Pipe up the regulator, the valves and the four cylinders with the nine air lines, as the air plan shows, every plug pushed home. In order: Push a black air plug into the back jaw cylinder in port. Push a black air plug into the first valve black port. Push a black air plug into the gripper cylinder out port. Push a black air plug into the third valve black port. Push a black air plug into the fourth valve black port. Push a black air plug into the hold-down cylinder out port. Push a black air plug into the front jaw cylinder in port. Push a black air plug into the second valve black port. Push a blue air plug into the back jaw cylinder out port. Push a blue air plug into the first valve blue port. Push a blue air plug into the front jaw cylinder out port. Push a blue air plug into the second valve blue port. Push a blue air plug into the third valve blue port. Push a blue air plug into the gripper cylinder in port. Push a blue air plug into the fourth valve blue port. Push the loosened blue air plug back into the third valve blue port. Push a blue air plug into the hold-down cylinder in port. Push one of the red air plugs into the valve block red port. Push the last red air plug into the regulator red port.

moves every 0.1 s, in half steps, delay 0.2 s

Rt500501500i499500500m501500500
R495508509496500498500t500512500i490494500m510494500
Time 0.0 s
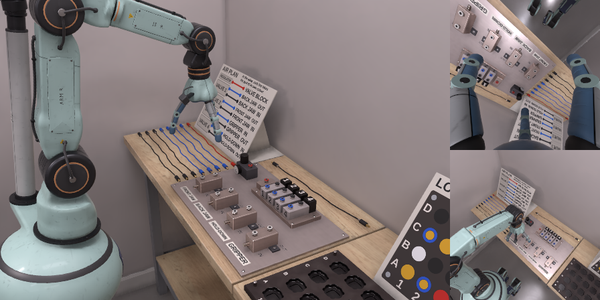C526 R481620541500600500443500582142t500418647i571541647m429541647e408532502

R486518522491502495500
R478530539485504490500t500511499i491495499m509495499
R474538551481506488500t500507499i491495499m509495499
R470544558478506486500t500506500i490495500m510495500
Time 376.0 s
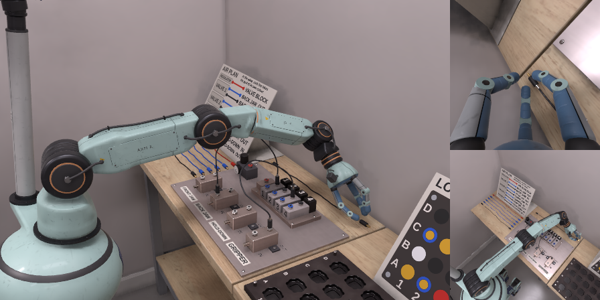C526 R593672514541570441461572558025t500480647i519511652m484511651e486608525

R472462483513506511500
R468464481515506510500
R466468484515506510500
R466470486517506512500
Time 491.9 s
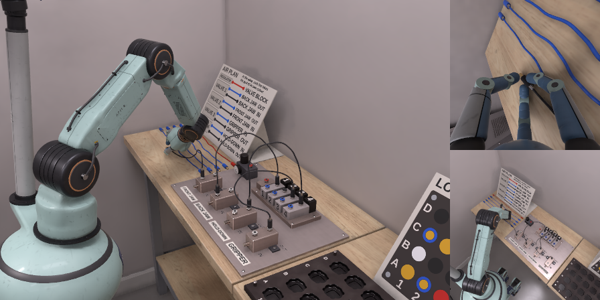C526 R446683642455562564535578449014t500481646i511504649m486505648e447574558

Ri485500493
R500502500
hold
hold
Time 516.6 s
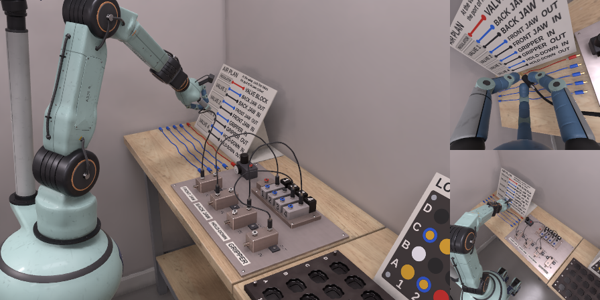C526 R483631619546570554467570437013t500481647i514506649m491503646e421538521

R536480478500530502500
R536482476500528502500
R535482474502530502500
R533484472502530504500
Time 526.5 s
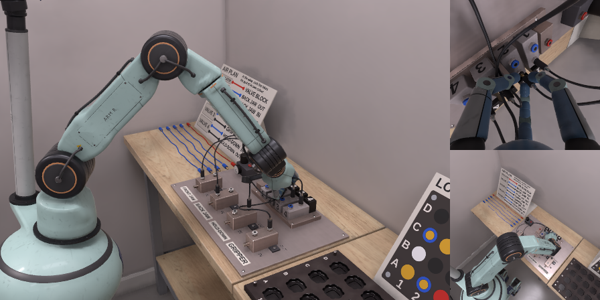C526 R542667538529572564537430562013t500482647i514507649m492505646e464558503

hold
Rt500498500i504504497m489507501
R500500500t500497500i504505496m487508500
R500498502i505505496m486508500
R500496502i503502499m491505500
Rt500498500i501500501m499500500
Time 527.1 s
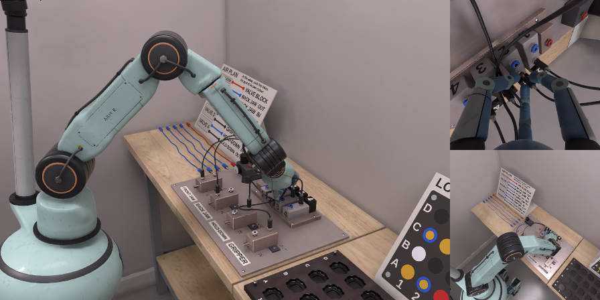C526 R542667539529572563537431562025t500480647i517511645m481511646e464558503

R500498500t500502499i499499500m504498499
R500498500496498500500t500508497i493495497m511494496
R500498502490494501500t500512495i487492493m515491493
R500498504482492504500t500511496i487493494m513492494
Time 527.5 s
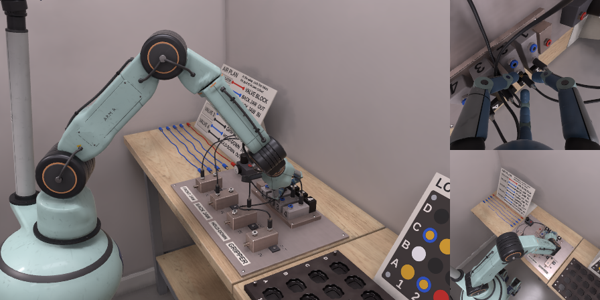C526 R541666539528572563537431562026t500480646i518511646m480511646e464558503

R503498506478490504500t500506498i493496497m507496497
R503498506478488504500t500500501i498500500m502500500
R502498504479488506500t500497502i500502501m501501501
R503498506477488507500t500486505i508507505m492506505
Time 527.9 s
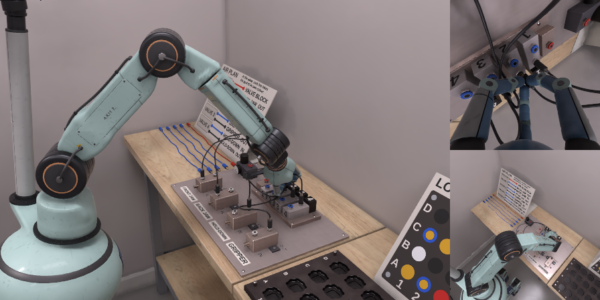C526 R542666539522581554533442574006t500491642i511505642m489505642e463557505

R503498506476488505500t500485505i510507506m491507506
R503498506476488505500t500486504i508505504m491507505
R502498504476488505500t500492502i502501501m498502501
R503498506478488504500m501499499
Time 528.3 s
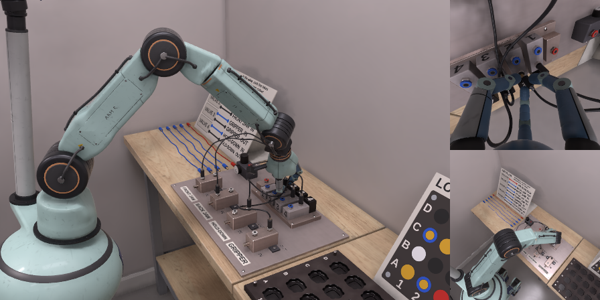C526 R542665540515589543529455585026t500478647i518511647m482510647e463558509

R505498506478488504500t500499500
R505498506477488507500t500501499
R503500506476488505500t500503499
R503500506478488504500t500504499
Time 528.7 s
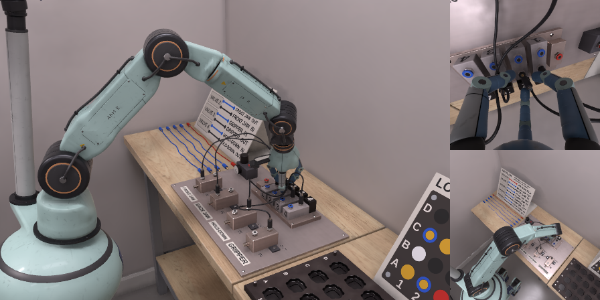C526 R542665541508596528522471593030t500473648i518511647m481511647e464560512

R502498504478488504500t500504499
R502498504476488505500t500504499
R503498506476490505500t500504499
R503498506482492504500
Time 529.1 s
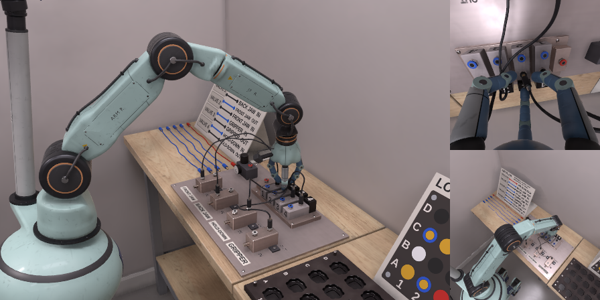C526 R543665541503599513514487598028t500477647i518511647m482511647e466563517

R502500502488494503500
Rt500501500
R500500500498498500500
hold
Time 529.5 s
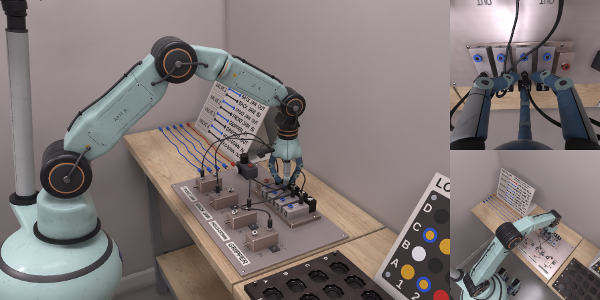C526 R543665542500600501509499600026t500480646i518511647m482511647e467565519

hold
hold
Rt500505500i495497500m505497500
hold
Rt500505500i495497500m505497500
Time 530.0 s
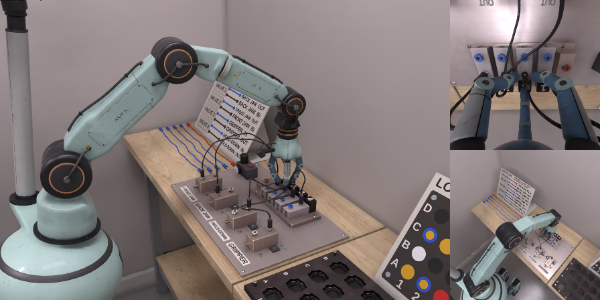C526 R543665542500600501509499600021t500482647i517510647m483510647e467565519

Rt500505500i494496499m506497499
Rt500505500i494497499m505497499
Rt500505500i495497500m505497500
Rt500505500i499500500m501500500
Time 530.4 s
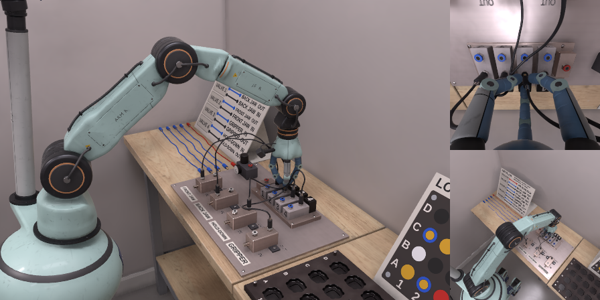C526 R543665542500600501509499600010t500488647i512507647m488507647e467565519

Rt500506497i491495495m509495495
Rt500516491i478488486m521488486
Rt500524484i468482475m531482476
Rt500525483i467481473m533482474
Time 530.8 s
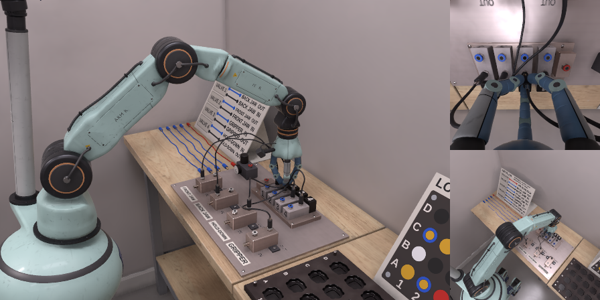C526 R543665542500600501509499600007t500491647i511506647m489506647e467565519

hold
hold
Rt500524484
R500500500m532482474
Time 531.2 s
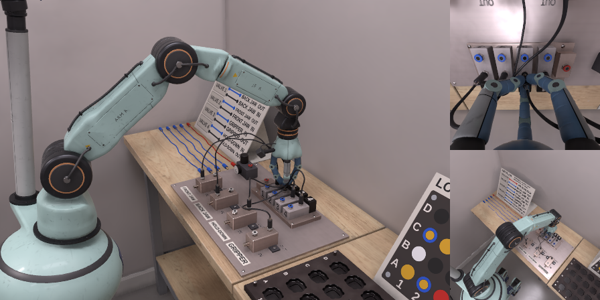C526 R543665542500600501509499600005t500492646i510505647m489505647e467565519

R500504500
R500508500
R500510500
R500512500
R500514500
R500516500
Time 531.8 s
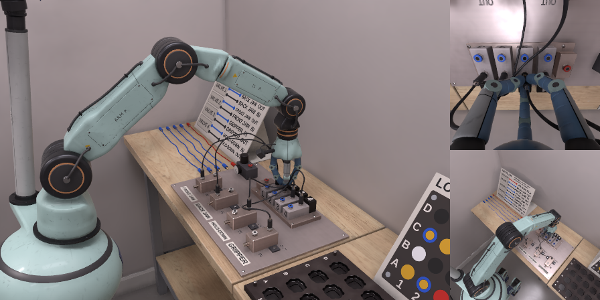C526 R543666542500600501508499600005t500492646i510505647m489505647e467566519

R498518500
R498520500
R500522502
R500526502
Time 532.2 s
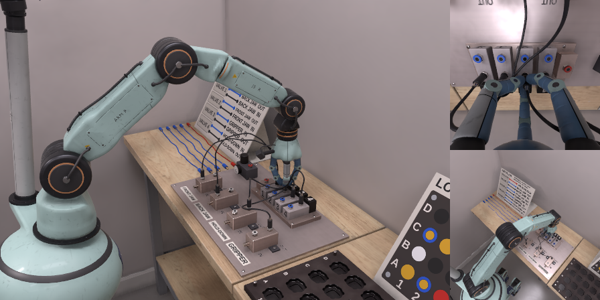C526 R543666541501600501508499600005t500492646i510505646m489505647e467566519

R500528502
hold
R500528502
hold
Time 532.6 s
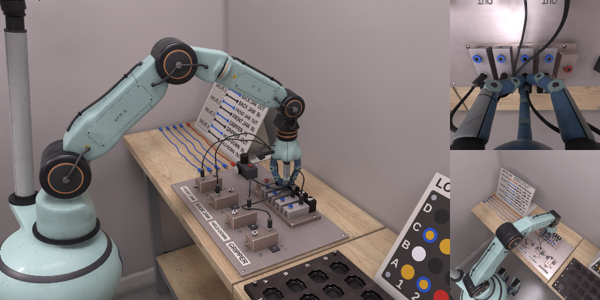C526 R543666541501600501508499600005t500492646i510505646m489505646e468566519

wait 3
R500524502
R500518502
R500514502
R500510502
R500506500
R500500500
